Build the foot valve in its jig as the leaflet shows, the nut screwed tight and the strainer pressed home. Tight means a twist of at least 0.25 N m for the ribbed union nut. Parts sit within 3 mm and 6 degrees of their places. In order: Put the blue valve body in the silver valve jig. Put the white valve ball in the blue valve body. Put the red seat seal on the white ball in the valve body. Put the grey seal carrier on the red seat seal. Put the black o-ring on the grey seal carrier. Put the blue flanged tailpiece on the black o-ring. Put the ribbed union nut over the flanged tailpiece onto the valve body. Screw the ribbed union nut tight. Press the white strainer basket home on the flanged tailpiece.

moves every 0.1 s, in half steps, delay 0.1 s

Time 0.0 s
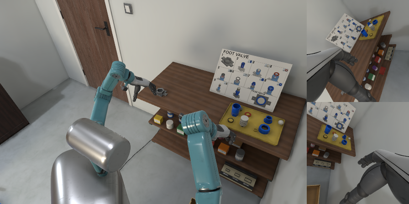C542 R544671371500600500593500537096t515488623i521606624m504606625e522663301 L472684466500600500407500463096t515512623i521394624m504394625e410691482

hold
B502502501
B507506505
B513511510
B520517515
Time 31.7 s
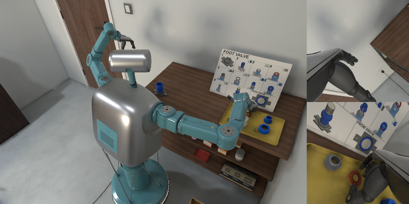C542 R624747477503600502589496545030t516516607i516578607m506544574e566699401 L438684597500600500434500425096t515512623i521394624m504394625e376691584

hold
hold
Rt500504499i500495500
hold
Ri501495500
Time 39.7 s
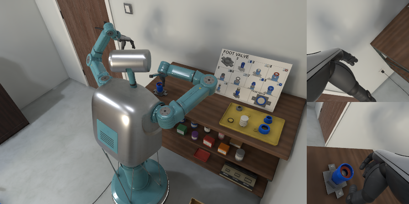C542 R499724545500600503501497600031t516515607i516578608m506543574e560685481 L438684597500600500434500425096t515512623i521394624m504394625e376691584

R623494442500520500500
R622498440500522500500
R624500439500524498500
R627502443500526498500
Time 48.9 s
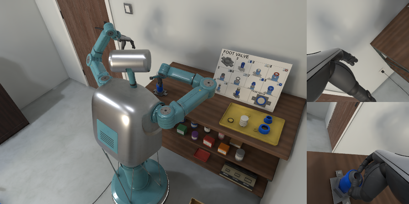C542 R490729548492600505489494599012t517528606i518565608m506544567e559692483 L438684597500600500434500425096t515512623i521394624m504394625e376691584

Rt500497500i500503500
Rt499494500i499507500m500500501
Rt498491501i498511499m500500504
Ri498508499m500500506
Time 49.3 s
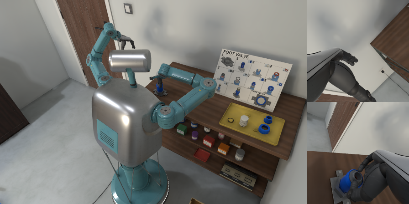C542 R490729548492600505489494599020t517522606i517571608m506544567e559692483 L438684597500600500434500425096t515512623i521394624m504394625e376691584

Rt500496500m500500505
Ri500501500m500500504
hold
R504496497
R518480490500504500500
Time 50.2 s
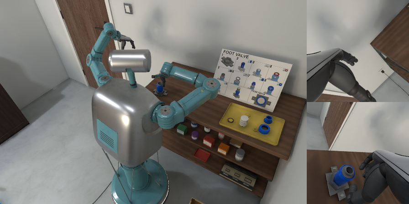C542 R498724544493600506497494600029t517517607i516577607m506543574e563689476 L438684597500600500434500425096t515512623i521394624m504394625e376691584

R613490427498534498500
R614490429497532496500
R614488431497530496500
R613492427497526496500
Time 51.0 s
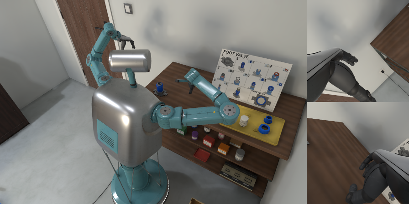C542 R545720513497600507538495593029t517517607i516577607m506543574e574691426 L438684597500600500434500425096t515512623i521394624m504394625e376691584

R604520419497536496500
R598524414496546499500
R596528410496554499500
R593532409498558498500
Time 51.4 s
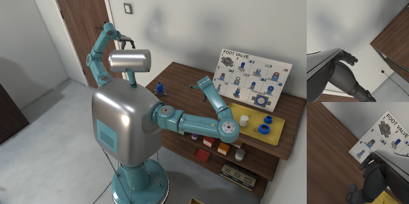C542 R567724496500600505560496580029t517517607i516577607m506543574e568694404 L438684597500600500434500425096t515512623i521394624m504394625e376691584

R589534410498560498500
R584536413498558498500
R577538420498554498500
R559538441498540498500
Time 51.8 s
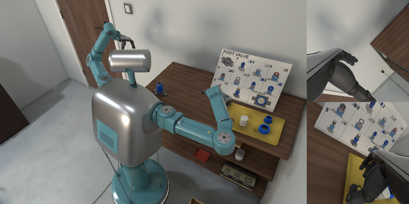C542 R589732474502600503590497544029t517517607i516577607m506543574e558695389 L438684597500600500434500425096t515512623i521394624m504394625e376691584

R539536461498526498500
R519522482
hold
R500500500
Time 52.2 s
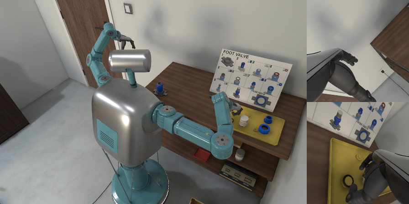C542 R596738467503600501596497529029t517517607i516577607m506543574e557695387 L438684597500600500434500425096t515512623i521394624m504394625e376691584

R498500502500500500500
hold
R500504500
R500520500
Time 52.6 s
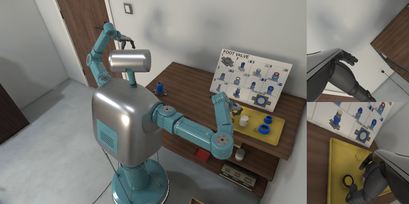C542 R596738467503600501596497529029t517517607i516577607m506543574e557695387 L438684597500600500434500425096t515512623i521394624m504394625e376691584

R498538502
R496544503
R496540503
R498526500
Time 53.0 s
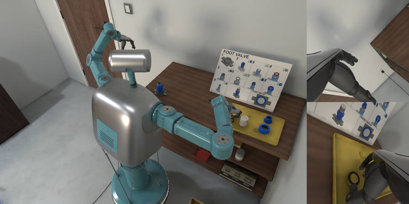C542 R595746468503600501596497529029t517517607i516577607m506543574e557695387 L438684597500600500434500425096t515512623i521394624m504394625e376691584

hold
hold
hold
Rt500505500i500495500
hold
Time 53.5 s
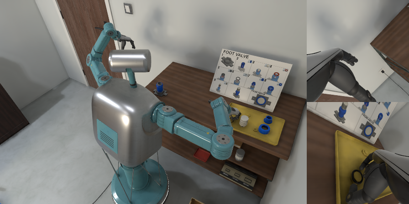C542 R595748468503600501596497529029t516517607i516577607m506543574e557696387 L438684597500600500434500425096t515512623i521394624m504394625e376691584

Ri500495500
Rt501503500i501495500
Ri501495500
Ri500495500
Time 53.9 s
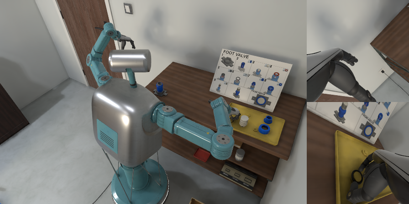C542 R595748468503600501596497529020t517522607i517570608m506543574e557696387 L438684597500600500434500425096t515512623i521394624m504394625e376691584

Rt499498500i500499500
Rt499500499i500498499m500500498
Rt499502499m500500497
Rt500504499i501496499m500500497
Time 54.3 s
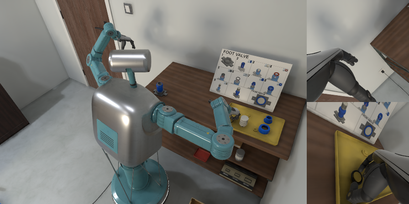C542 R595748468503600501596497529020t516521606i517568608m506543573e557696387 L438684597500600500434500425096t515512623i521394624m504394625e376691584

Rm500500497
Ri501495499m500500497
Rm500500497
Rm500500497
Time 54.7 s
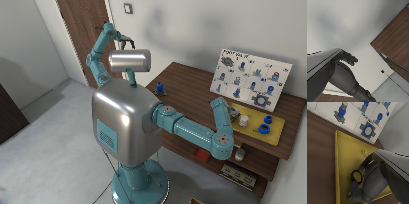C542 R595748468503600501596497529018t517523607i517569608m506544569e557696387 L438684597500600500434500425096t515512623i521394624m504394625e376691584

R500498500m500500497
R500492500
R500482500m500501498
R498472502
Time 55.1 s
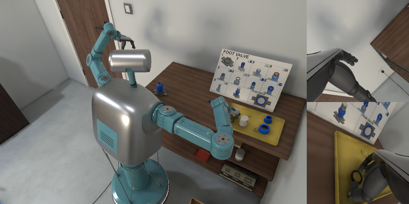C542 R595747468503600501596497529018t517523607i517568608m506544566e557696387 L438684597500600500434500425096t515512623i521394624m504394625e376691584

R498462502
R500452500
R500456498
hold
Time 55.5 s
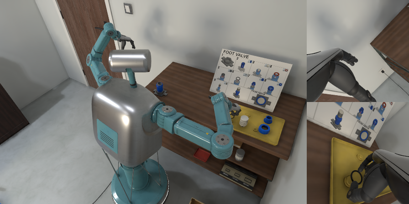C542 R595738468503600501596497529018t517523607i517568608m506545565e557695387 L438684597500600500434500425096t515512623i521394624m504394625e376691584

hold
hold
R500500500
R492496512
R474492532500498500500
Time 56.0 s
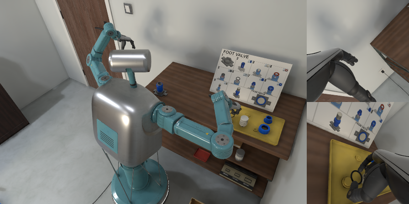C542 R595736468503600501596497529018t517523607i517568608m506545565e557695388 L438684597500600500434500425096t515512623i521394624m504394625e376691584

R455488558500484500500
R442482582500464500500
R428480595500450500500
R417480599500442500500
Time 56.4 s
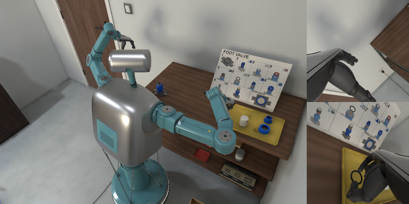C542 R587734479503600502591497540018t517523607i517568608m506545565e563696395 L438684597500600500434500425096t515512623i521394624m504394625e376691584

R412480596500440500500e535500570
R411482592500442500500e532496575
R406484587500448500500e530496584
R399488583500456502500
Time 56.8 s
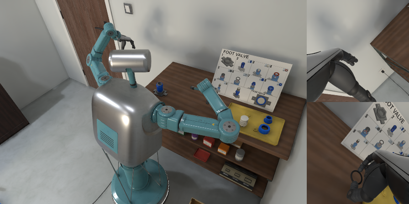C542 R569730499503600502567497574018t517523607i517568608m506545565e570697410 L438684597500600500434500425096t515512623i521394624m504394625e376691584

R394488577500466502500
R391488576500474502500
R390488572500480500500
R389490566500482500500e494486626
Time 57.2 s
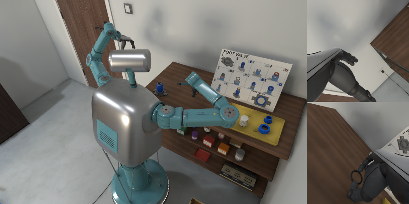C542 R546727516501600502545497589018t517523607i517568608m506545565e575696433 L438684597500600500434500425096t515512623i521394624m504394625e375691584

R389492564502478502500e478480621
R389492566502474502500e471484614
R389490566500470502500e460488613
R387488565500468500500
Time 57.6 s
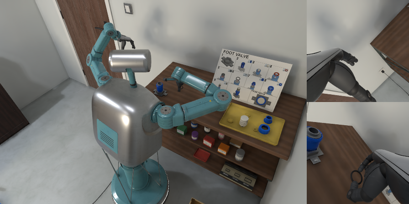C542 R523725530501600503530497595018t517523607i517568608m506545565e571693460 L438684597500600500434500425096t515512623i521394624m504394625e376691584

R388488562502468500500
R394488559502468502500
R412498549502472502500
R438512535500480502500
